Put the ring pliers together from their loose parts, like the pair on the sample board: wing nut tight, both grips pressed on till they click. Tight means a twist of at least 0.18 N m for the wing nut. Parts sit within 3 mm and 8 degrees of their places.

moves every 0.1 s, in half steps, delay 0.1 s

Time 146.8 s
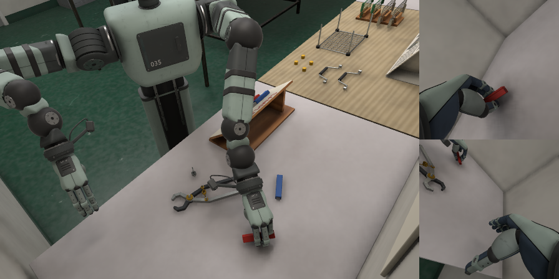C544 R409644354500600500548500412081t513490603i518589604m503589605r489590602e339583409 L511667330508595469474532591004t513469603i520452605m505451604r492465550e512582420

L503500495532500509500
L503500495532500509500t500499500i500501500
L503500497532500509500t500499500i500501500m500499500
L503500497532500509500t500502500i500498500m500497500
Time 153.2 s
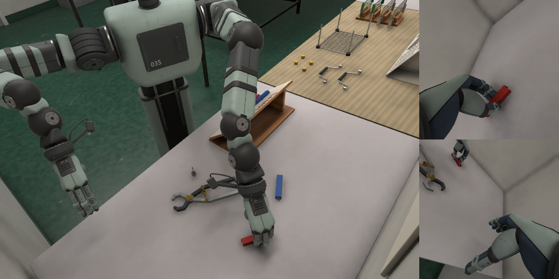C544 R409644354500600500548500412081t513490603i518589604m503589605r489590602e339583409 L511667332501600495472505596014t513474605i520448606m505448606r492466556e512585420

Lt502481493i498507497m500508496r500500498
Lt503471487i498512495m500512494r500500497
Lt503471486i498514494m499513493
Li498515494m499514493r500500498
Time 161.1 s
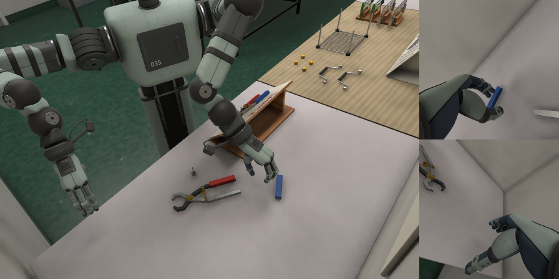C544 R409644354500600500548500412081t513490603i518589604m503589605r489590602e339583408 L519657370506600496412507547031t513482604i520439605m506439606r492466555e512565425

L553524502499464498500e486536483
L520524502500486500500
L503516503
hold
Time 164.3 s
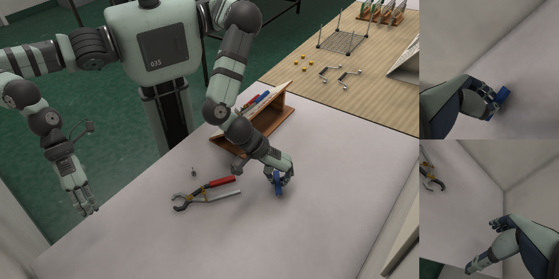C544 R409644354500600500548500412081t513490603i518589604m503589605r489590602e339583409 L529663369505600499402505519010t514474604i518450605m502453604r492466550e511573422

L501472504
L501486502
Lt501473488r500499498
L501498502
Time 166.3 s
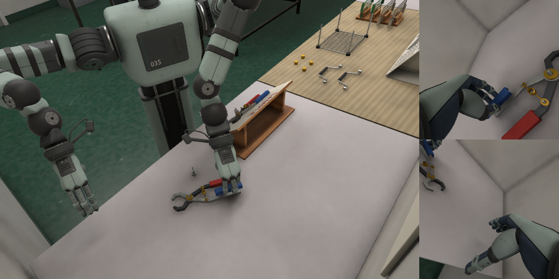C544 R409644354500600500548500412081t513490603i518589604m503589605r489590602e339583408 L494661364502600492474508596010t511475604i521453605m502452605r492464547e512560427

L501514502
Lt503471487
Li502514494m504514492
hold
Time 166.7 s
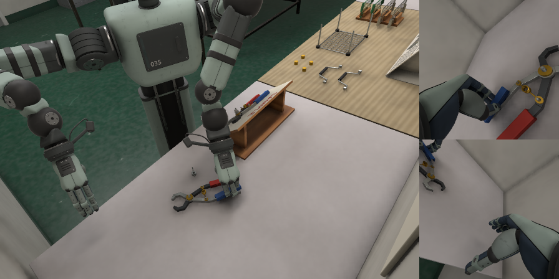C544 R409644354500600500548500412081t513490603i518589604m503589605r489590602e339583408 L493664364502600493475508597010t512475604i514452605m501454604r492463547e512563426

Lt501471487m503512493
L501498502499504503500t500472487i499515493m502511494
L501498502499510504500
L501498504502516506500t502471487m500512495
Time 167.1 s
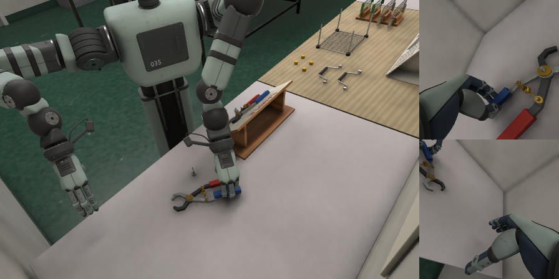C544 R409644354500600500548500412081t513490603i518589604m503589605r489590602e339583408 L493664364501600492477508597010t510475604i521453604m506451605r492463547e513563426

L499496503503522510500t505472488m498512495
L499496503503522510500t509474489i495511495m497514493
L501496502502516506500t511475490m498516492
L501498502501508504500t509481493i496512495m498516492
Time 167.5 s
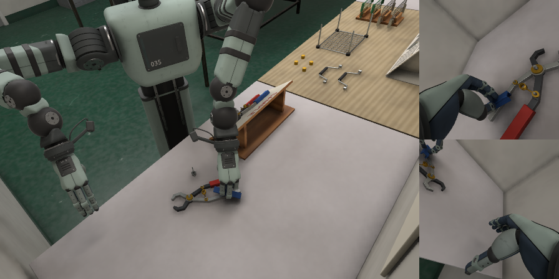C544 R409644354500600500548500412081t513490603i518589604m503589605r489590602e339583408 L493663364494600495491505599000t507466601i519457603m507449607r492463547e519562428

Lt507484494i499508497m497517491
Lt505490496i500504499m497511494
Lt505495499i500500501m498506497
Lt504498500i500498501m501502498
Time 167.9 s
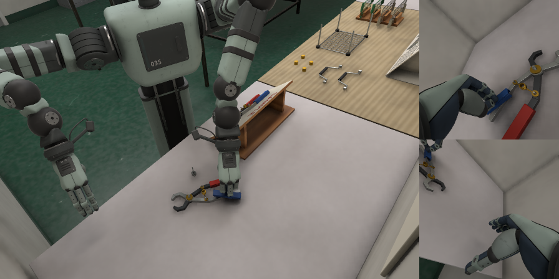C544 R409644354500600500548500412081t513490603i518589604m503589605r489590602e339583409 L493663364493600495493505600000t510462600i518461603m504457604r492463547e520562429

L500502506t502507504i501493502m500496501r500502506
L499502509
L499502509r500501506
L499504509i501497501m501497502r500501504
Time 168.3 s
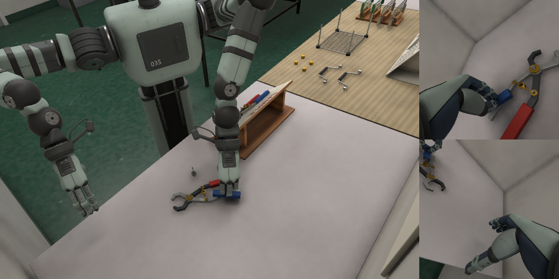C544 R409644354500600500548500412081t513490603i518589604m503589605r489590602e339583408 L493663364493600495493505600000t512468604i519455605m505454604r492465552e520562429

L499504509
L499504509
L499506509i501498501m500498502
hold
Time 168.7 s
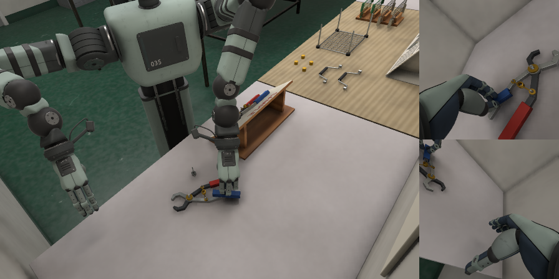C544 R409644354500600500548500412081t513490603i518589604m503589605r489590602e339583408 L493663365494600495493505600003t512469605i520453605m506453604r492466555e520561429

L500502506502500499500m500498502
L500498506m500498502
L499494504i499500500
L499490504t500501500i499499500m500497501
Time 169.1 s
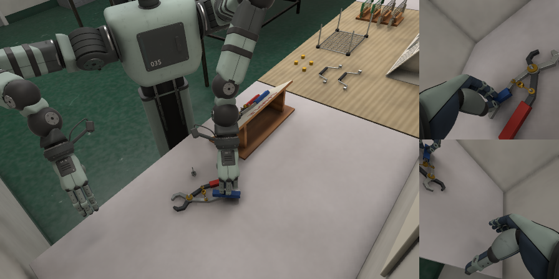C544 R409644354500600500548500412081t513490603i518589604m503589605r489590602e339583408 L492662366494600495494504600005t512469605i521452606m505452606r492466555e520561429

L501490502500504500500t500505500i499496499m500494500
L503494501499508498500t500508500i500493500m500493499
L504498499499510496500t501510500i500490500m500491499
L504498499498514494500t501510500i500490500m500491499
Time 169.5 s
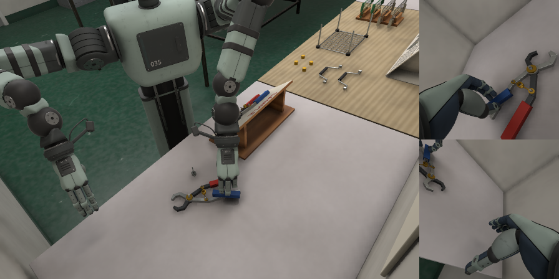C544 R409644354500600500548500412081t513490603i518589604m503589605r489590602e339583408 L492661366495600496497504600016t512474605i520447605m505446606r492466555e520560430

L504498499500516494500t500507500
L504498499500514494500t500504500m500497500
L502500499499510496500
L502500499499508496500
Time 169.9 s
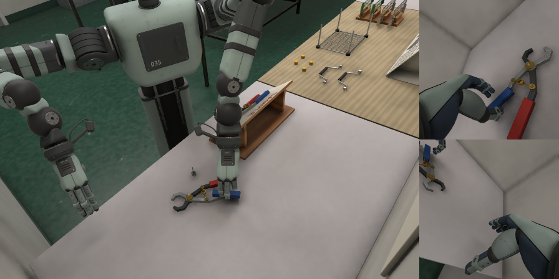C544 R409644354500600500548500412081t513490603i518589604m503589605r489590602e339583409 L493661365499600495508505600032t513482605i520439605m505438605r492466555e520560430

hold
hold
hold
L501506502500502500500
L501514502501504502500
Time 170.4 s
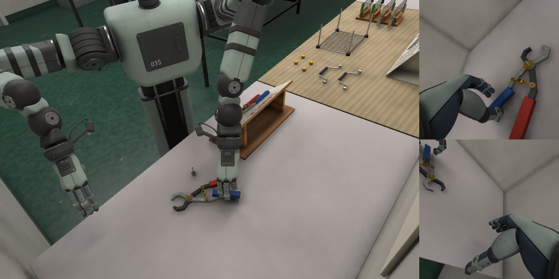C544 R409644354500600500548500412081t513490603i518589604m503589605r489590602e339583409 L493661364500600495511505599032t513483605i520439605m505438605r492466555e520560430

L501516502501504502500
L500514500501504502500
hold
L501502502
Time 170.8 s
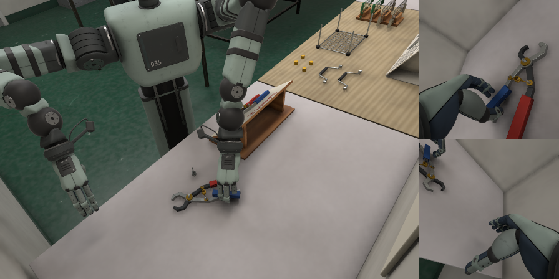C544 R409644354500600500548500412081t513490603i518589604m503589605r489590602e339583409 L493664364499600496514504599032t513483605i520439605m505438605r492466555e521562429

hold
Lt500495500i500503500m500504500
Lt500494500i500505500m500505500
Lt500494500m500505500
Lt500495500i500505500m500506500
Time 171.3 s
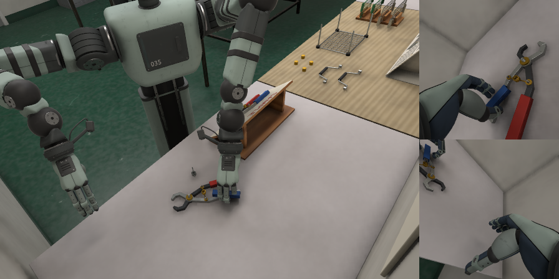C544 R409644354500600500548500412081t513490603i518589604m503589605r489590602e339583409 L493665364499600496514504599026t513479605i520441605m505441605r492466555e521563429

Lt500496500i500505500m500505500
Lt500496500i500505500m500506500
Lt500496500i500505500m500506500
Lt499500500i500505500m500503500
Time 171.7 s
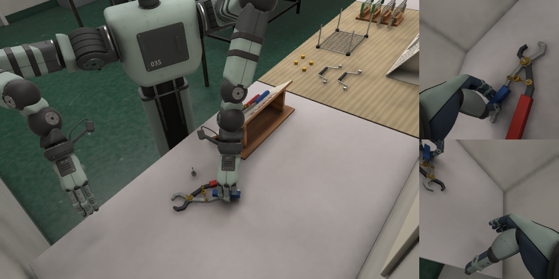C544 R409644354500600500548500412081t513490603i518589604m503589605r489590602e339583409 L493665364499600496514504599015t513474605i520447605m505447606r492466555e521563429

L501496504t500494498i500503499m500503498
L501494504t502482494i499507497m499507496r500500498
L501492504498492501500t504471487i498511495m499512493
L501492504497480499500t504470486i498513494m499513493r500500497
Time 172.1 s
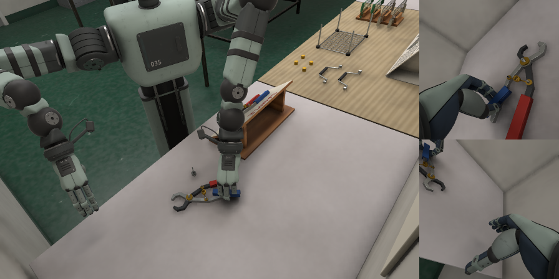C544 R409644354500600500548500412081t513490603i518589604m503589605r489590602e339583409 L493664364499600496514504599012t513474605i520449605m505449605r492466555e521562429

L501496504499472498500m499514493
L503498503500468500500t503472487i498514494r500500498e482506491
L503498503500466500500r500500498
L505498503499466498500r500500498
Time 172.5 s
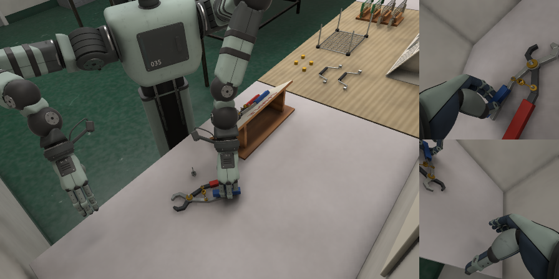C544 R408644354500600500548500412081t513490603i518589604m503589605r489590602e339583409 L493664364500600495495505600010t513472604i520449605m504450605r492466552e518562428

L503498503499470498500
L501500504500478500500r500500498
L501500504500488500500
hold
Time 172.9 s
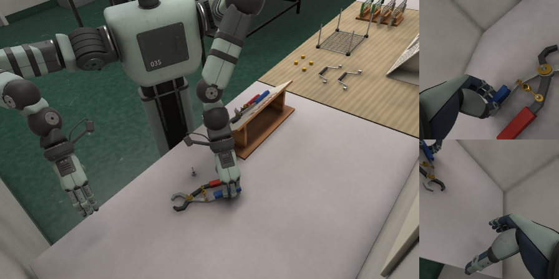C544 R409644354500600500548500412081t513490603i518589604m503589605r489590602e339583408 L494664364501600496474504596010t513472604i521449605m503450605r492466550e513563426

Lr500499499
hold
hold
L499500503500502500500
L499500503501506502500t502472487r500499499
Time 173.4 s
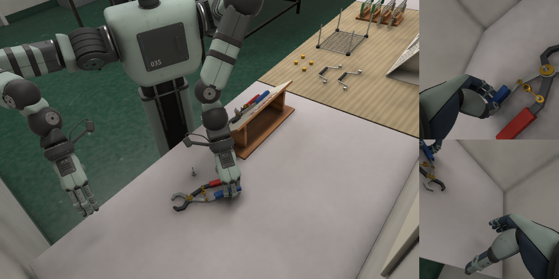C544 R409644354500600500548500412081t513490603i518589604m503589605r489590602e339582408 L494664365501600496472504596010t513472604i521449605m503450605r492465548e512563426

L501502502501508504500
L501502502501508504500
hold
hold
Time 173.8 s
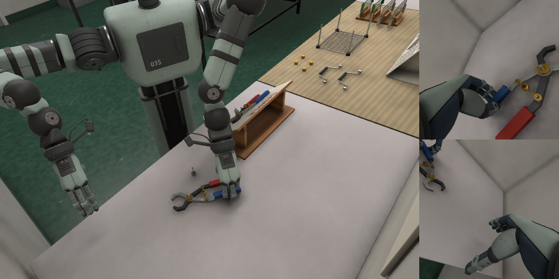C544 R409644354500600500548500412081t513490603i518589604m503589605r489590602e339583408 L493664364499600496477503597010t512472604i521449605m503450605r492464547e514563426

hold
hold
L501500504500498500500
L503502503
L501506502501498502500
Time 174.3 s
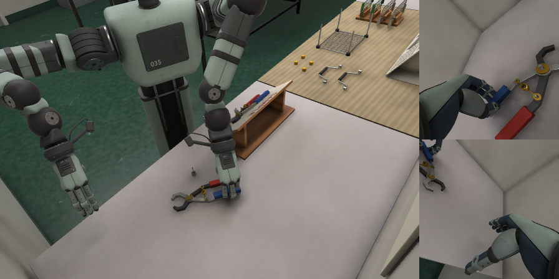C544 R409644354500600500548500412081t513490603i518589604m503589605r489590602e339583408 L493665365499600497477503597010t512472604i521449605m503450605r492464547e514563426

L501512502
L501518504500498500500
L501520504
L501516502i497515494r500499500
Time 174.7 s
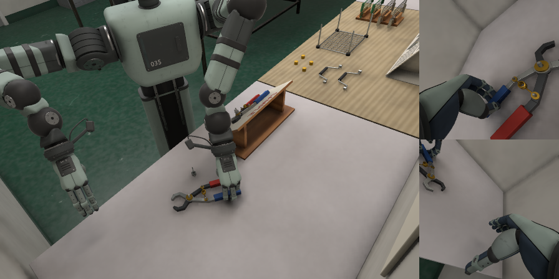C544 R409644354500600500548500412081t513490603i518589604m503589605r489590602e339583408 L494667364499600497476503597010t512472604i520449605m503450605r492464547e514565425

L501516504
hold
L501512504
L501506504
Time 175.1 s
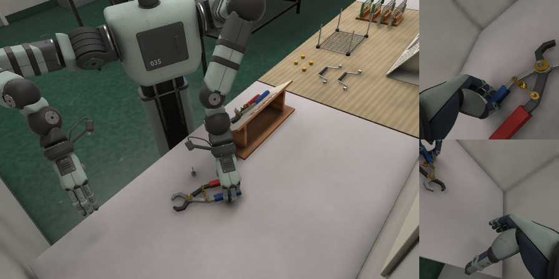C544 R408644354500600500548500412081t513490603i518589604m503589605r489590602e339582408 L494668364499600496475504597010t512472604i520450605m503450604r492463547e514566425

L501498504
L501492504
L501488504
hold
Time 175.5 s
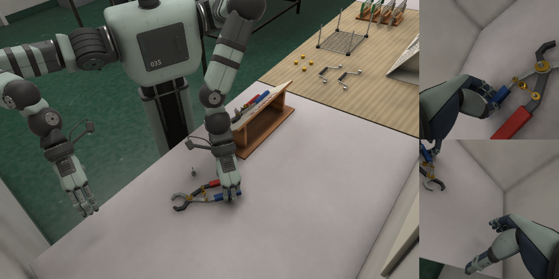C544 R409644354500600500548500412081t513490603i518589604m503589605r489590602e339582408 L494667364499600497475502597010t512472604i520450605m503450605r492463547e514565425

hold
hold
L501496502
hold
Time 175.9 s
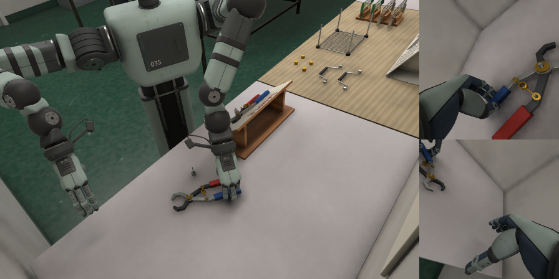C544 R409644354500600500548500412081t513490603i518589604m503589605r489590602e339583409 L494666365499600497475503597010t512472604i520450605m503450605r492463547e514564426

hold
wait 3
Rm500499500
Ri498500500m500487500r500493501
Ri497500500m500460488r500468497
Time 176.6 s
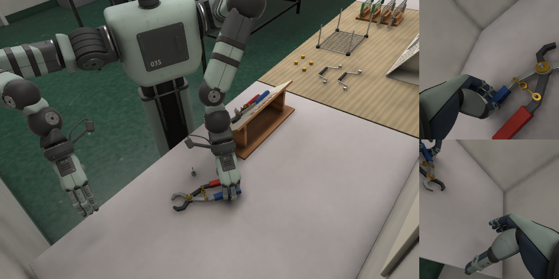C544 R409644354500600500548500412081t513490603i518589604m503589605r489590602e339583409 L494666364499600497476503597010t512472604i520450605m503450605r492463547e514564426

Ri496500500m501454471r501447475
Ri497500500m502465461r502455458 Lt504471486i497516493
Rm502485469r502477462
Ri499500500r501495479
